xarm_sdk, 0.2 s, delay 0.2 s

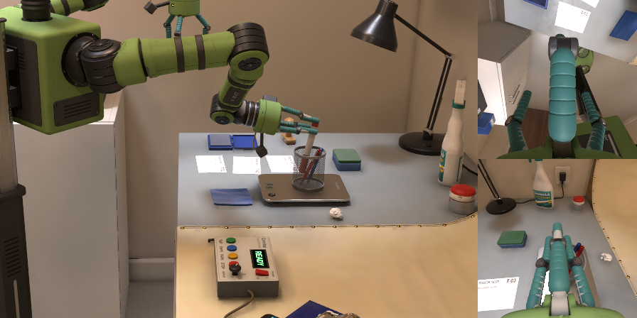R 560 -413 176, 69 -70 -20, -54 -67 50, 20. L 493 -25 321, 0 0 -100, 0 -100 0, 102. Camera -995 -1511 825, 71 61 -36, 66 -75 2
right.set_servo_cartesian([560.1, -412.9, 175.6, 111.8, -57.3, 25.8])
right.set_gripper_position(163)
left.set_servo_cartesian([493.3, -24.7, 321.2, -180.0, 0.0, 0.1])
left.set_gripper_position(850)

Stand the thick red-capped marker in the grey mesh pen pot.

right.set_servo_cartesian([558.9, -412.7, 166.2, 112.2, -56.7, 23.2])
right.set_gripper_position(10)
left.set_servo_cartesian([492.7, -24.8, 321.5, -180.0, 0.0, 0.1])
